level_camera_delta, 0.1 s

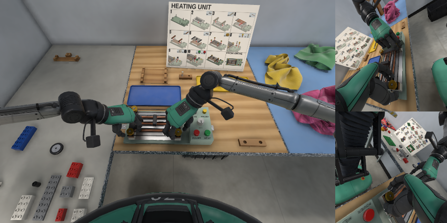R 40 498 256, 0 100 0, -88 0 -48, 37, tips 15 21 124, 24 72 125, 7 73 125, -10 40 66, -22 39 60. L -137 498 257, 0 100 -1, -88 -1 -48, 37, tips 15 -21 125, 24 -73 126, 6 -73 125, -10 -40 66, -22 -39 60. Base. Head 0 52. Camera 1363, 0 82 57, 100 0 0

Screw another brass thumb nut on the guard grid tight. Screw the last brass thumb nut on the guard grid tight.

R499499500500465499500t500499500i500499500m500500500r500500500l501500499 L501500500501464500501t500501500i500500500m500500500r500500500l500501500 B500500500
